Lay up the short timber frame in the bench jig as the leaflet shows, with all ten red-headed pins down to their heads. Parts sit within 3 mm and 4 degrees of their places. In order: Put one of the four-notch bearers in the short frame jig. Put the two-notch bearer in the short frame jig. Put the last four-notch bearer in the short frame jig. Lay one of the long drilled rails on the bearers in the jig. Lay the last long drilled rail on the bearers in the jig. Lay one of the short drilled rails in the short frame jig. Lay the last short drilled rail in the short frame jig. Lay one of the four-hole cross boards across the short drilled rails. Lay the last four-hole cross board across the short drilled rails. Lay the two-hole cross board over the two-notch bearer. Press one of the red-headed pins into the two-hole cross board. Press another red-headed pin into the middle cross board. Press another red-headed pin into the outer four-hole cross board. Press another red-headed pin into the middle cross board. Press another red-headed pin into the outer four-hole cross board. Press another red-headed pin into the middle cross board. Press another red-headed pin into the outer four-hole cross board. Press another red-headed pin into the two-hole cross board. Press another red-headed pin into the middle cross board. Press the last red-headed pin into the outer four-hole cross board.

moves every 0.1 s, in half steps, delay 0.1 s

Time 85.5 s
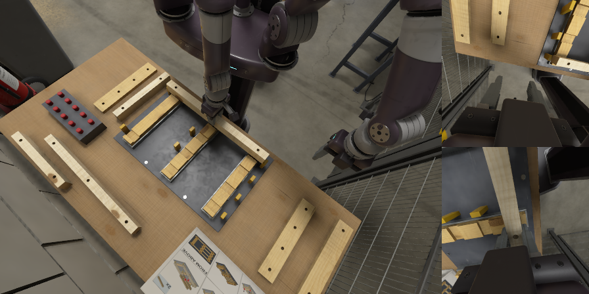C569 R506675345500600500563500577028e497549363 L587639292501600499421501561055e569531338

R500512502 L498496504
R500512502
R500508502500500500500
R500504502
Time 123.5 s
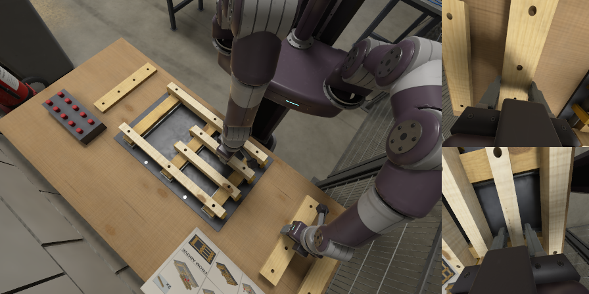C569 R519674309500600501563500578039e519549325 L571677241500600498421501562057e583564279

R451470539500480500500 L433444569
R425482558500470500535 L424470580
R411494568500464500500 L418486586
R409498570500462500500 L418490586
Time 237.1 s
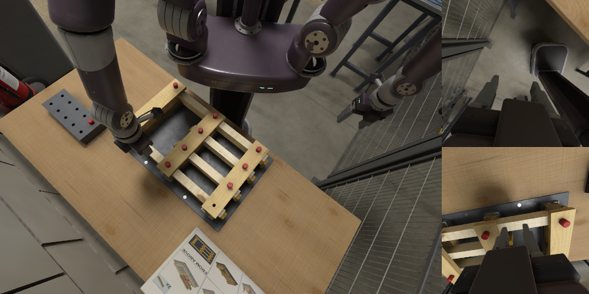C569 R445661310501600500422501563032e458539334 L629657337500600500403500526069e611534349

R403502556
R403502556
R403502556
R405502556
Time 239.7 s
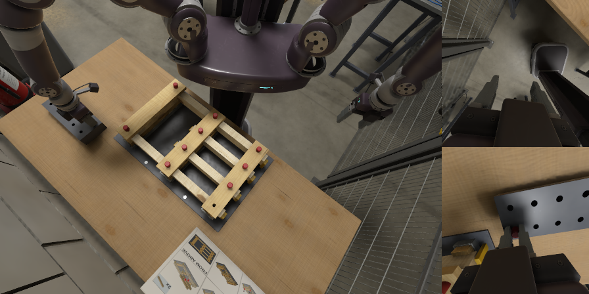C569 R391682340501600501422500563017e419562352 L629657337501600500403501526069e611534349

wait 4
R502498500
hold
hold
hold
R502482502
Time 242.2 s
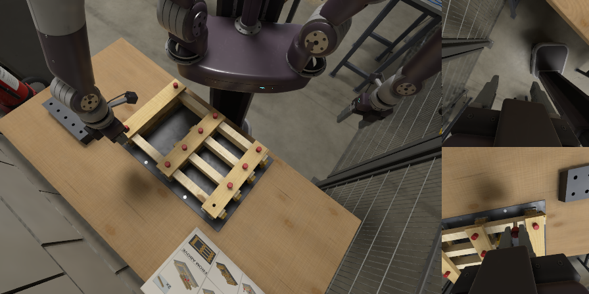C569 R440650309499600502422498563017e459534340 L629657337501600500403501526069e611534349

R597498440
R595498440
R595498440
R595498440
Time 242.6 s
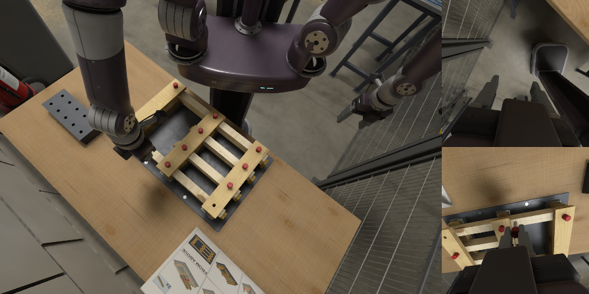C569 R457650298499600502422498563017e468534335 L629657337501600500403501526069e611534349

R595498440
R595496440
R595496440
R595498442
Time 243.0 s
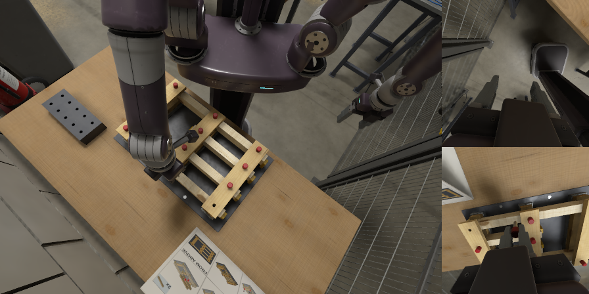C569 R479649283499600502422498563017e481538327 L629657337501600500403501526069e611534349

R595500442
R591500442
R587500444
R573504452
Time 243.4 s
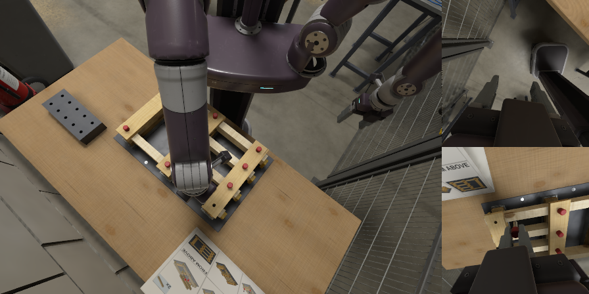C569 R498650271499600502422498563017e491544321 L629658337501600500403501526069e611534349

R557508465
R538510479
R520512490
R506508496
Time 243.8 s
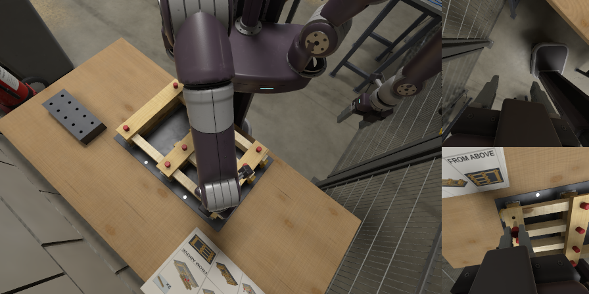C569 R507652266499600501422499563017e495548317 L629658337500600500403501526069e611534350

hold
hold
hold
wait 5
R496514502
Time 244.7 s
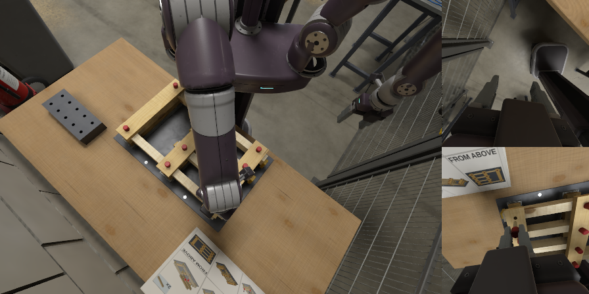C569 R507652265500600501422499563017e496549317 L629658337500600500403500526069e611534349

R498528502
R498534504
R498530502
R498530502
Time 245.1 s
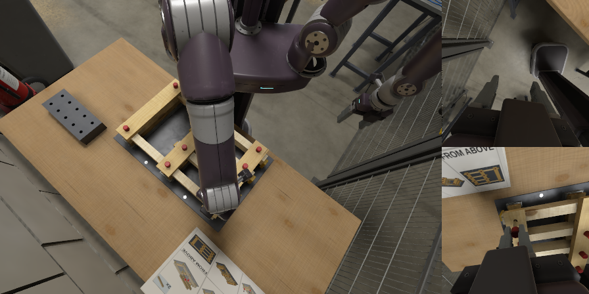C569 R507658265500600501422499563017e496552315 L629658337500600500403500526069e611534349

R498530502
R498532502
R498532502
R498526502
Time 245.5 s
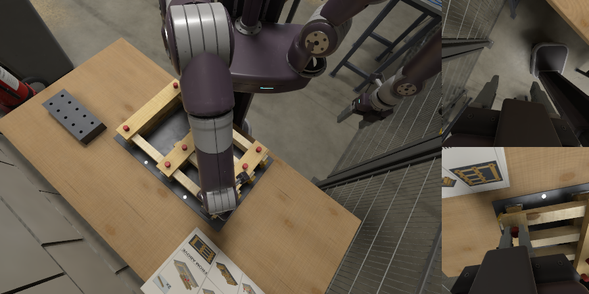C569 R507666265499600501422499563017e497558312 L629658337500600500403501526069e611534349

R498520502
R498510502
hold
hold
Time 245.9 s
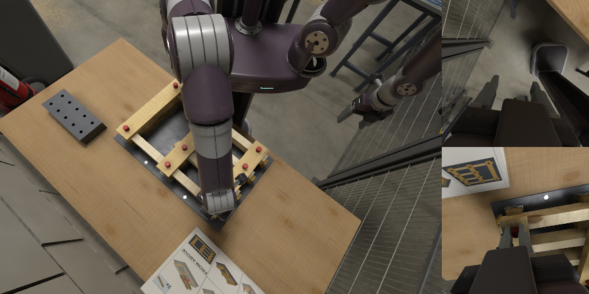C569 R507669265500600501422499563017e497560311 L629658337500600500403500526069e611534349

R498500502500500500515
hold
R500498502
hold
R498488502
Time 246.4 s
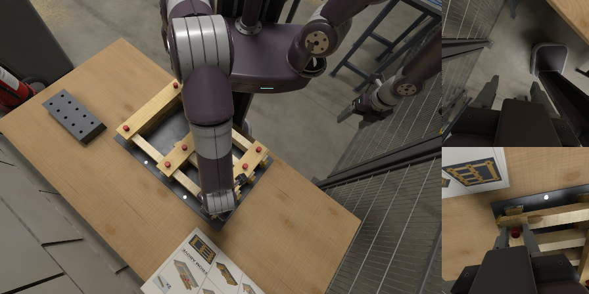C569 R507669265499600501422499563032e497560311 L629658337500600500403500526069e611534349

R498474502
R494450506
R486422512
R480406518
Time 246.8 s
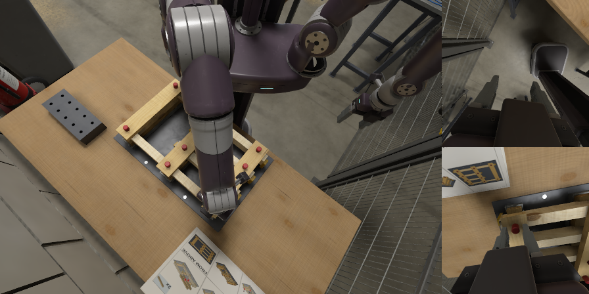C569 R507664266499600501422499563032e496556313 L629658337500600500403500526069e611534350

R475402525
R475414525500500500528
R476430523
R482454518
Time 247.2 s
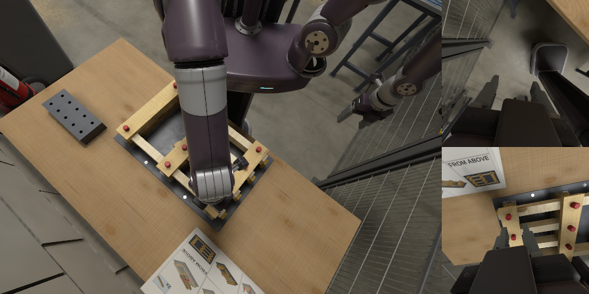C569 R503645270500600500422500563032e493542322 L629658337500600500403500526069e611534349

R486476512
R492492508
R496496504
hold
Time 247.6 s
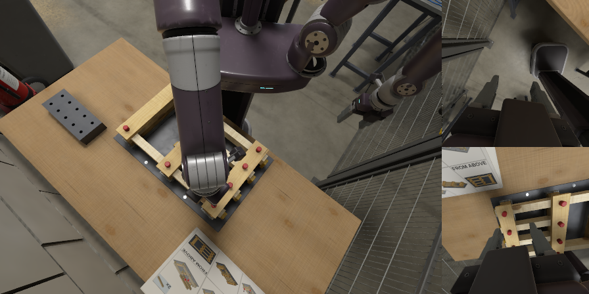C569 R500639272500600500422500563060e491538326 L629658337500600500403500526069e611534349

hold
hold
hold
hold
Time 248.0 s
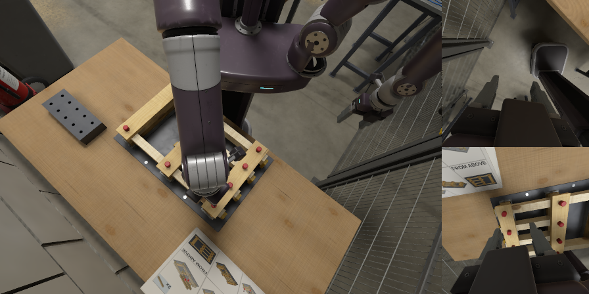C569 R500638272500600501422499563060e491538326 L629658337500600500403500526069e611534349

hold
hold
hold
hold
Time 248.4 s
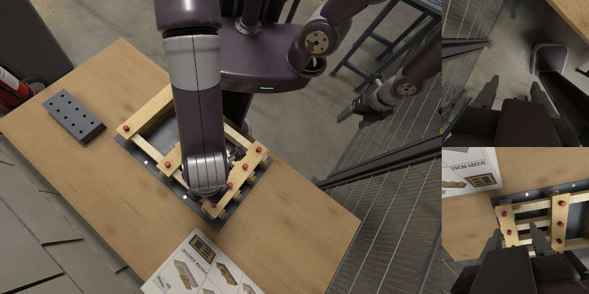C569 R500638272499600501422499563060e491538326 L629658337500600500403500526069e611534349

done
